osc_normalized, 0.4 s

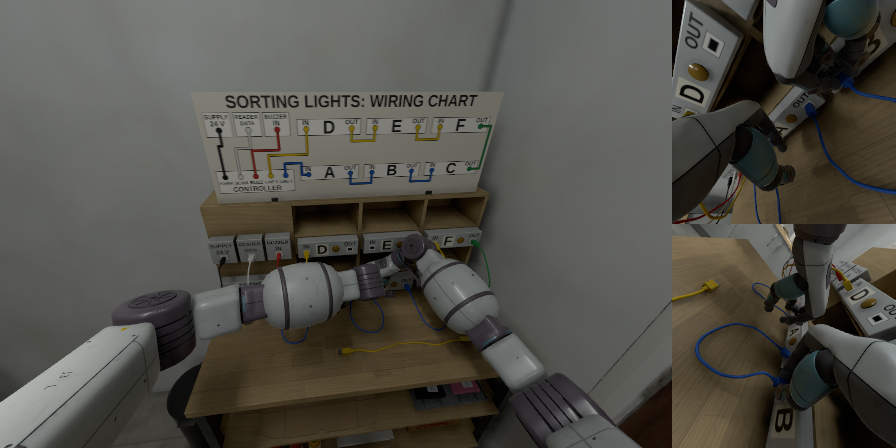R 831 -124 60, 34 7 -94, -1 100 7, 2, tips 22 41 153, 24 71 155, 9 56 79. L 751 19 63, -1 39 -92, -96 -27 -10, 14, tips 22 -34 153, 23 -82 155, 9 -54 93. Base. Head 0 29. Camera 155 0 695, 88 0 -48, 0 -100 0

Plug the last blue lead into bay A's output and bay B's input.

[-0.031, -0.003, 0.008, 0.000, 0.000, 0.000, 0.99, 0.008, 0.003, -0.002, 0.000, 0.000, 0.000, 0.000, 0.000, 0.000, 0.000, 0.000, 0.000, 0.000, 0.000, 0.000, 0.76, 0.000, 0.000, 0.000, 0.000, 0.000, 0.000, 0.000, 0.000, 0.000, 0.000, 0.000, 0.000, 0.000, 0.000]
